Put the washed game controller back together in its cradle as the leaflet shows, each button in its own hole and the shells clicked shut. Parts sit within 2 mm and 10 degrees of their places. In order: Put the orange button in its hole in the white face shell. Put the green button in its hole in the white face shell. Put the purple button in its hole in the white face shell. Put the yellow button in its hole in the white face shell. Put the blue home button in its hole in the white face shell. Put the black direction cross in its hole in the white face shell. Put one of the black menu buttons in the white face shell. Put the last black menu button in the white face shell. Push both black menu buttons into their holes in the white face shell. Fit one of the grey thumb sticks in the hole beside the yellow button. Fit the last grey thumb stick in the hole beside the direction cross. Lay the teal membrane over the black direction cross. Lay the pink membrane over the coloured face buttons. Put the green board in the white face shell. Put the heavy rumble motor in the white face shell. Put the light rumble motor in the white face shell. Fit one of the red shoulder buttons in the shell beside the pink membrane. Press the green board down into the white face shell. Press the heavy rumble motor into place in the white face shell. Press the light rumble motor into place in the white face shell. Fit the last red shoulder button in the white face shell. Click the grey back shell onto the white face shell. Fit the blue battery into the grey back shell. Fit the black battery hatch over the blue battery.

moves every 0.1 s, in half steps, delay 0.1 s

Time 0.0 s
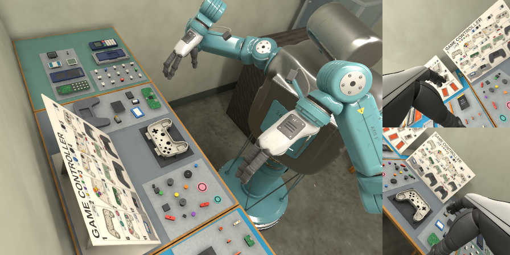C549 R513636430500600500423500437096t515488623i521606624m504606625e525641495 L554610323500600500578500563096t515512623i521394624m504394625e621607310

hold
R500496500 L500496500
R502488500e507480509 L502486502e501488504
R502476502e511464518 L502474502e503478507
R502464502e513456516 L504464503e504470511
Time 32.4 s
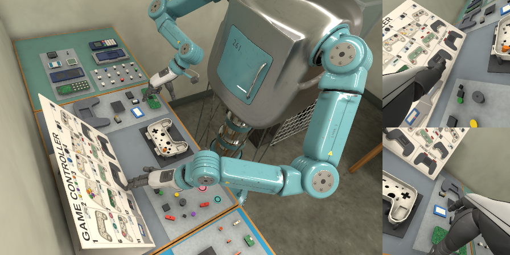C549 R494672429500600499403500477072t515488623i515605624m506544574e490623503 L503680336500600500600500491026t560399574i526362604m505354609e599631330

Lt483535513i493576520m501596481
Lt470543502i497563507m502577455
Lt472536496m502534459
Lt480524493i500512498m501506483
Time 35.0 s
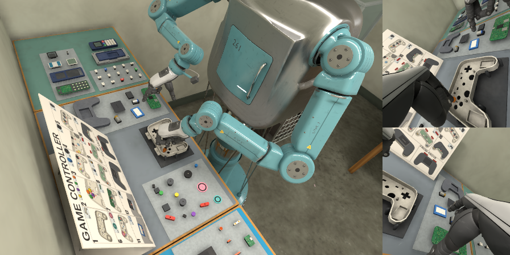C549 R494672429500600499403500477072t515488623i515605624m506544574e490623503 L506677378500600500600501491000t521456581i518454624m506456575e596642347

L491516499
L493510500
L497504498
L498504496
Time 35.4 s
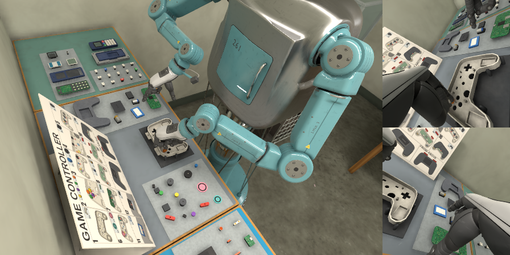C549 R494672429500600499403500477072t515488623i515605624m506544574e490623503 L505680377500600500600500491000t521456581i518454624m506456575e595642347

hold
L499504497i499497501
L498502496
L499502495
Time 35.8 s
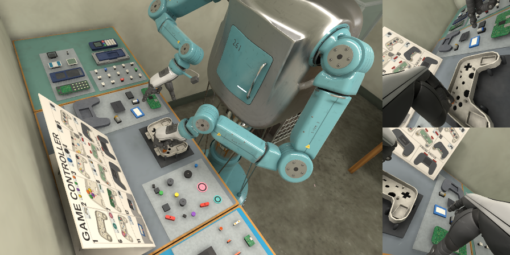C549 R494672429500600499403500477072t515488623i515605624m506544574e490623503 L504680377499600500600501491000t521456581i518455623m506456575e595642347

L499504495i499495502
Li499494502
L499504495i498493502
hold
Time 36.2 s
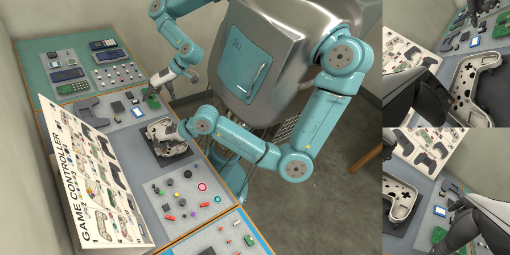C549 R494672429500600499403500477072t515488623i515605624m506544574e490623503 L504680377499600500600501491000t521456581i518456623m506456575e595642347

hold
Li499494502
L499500497
L499494497i499493503
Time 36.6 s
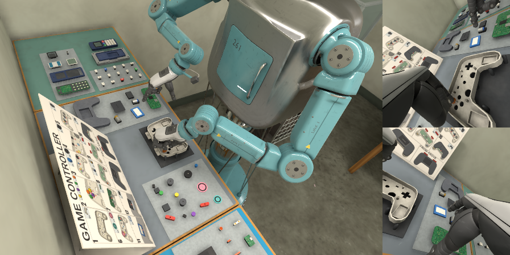C549 R494672429500600499403500477072t515488623i515605624m506544574e490623503 L504680376499600501600501491000t521456581i518455623m506456575e595642347

L498484499i498493503
L498474499i499494502
L498470492i500501500
L499474483i500503499
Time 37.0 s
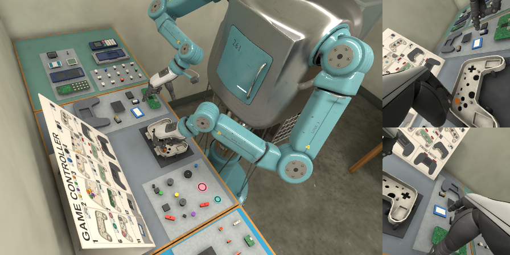C549 R494672429500600499403500477072t515488623i515605624m506544574e490623503 L504676376499600500600501491000t521456581i517449626m506456575e594641346

L499486486
Li500502499
Li500501500
hold
hold
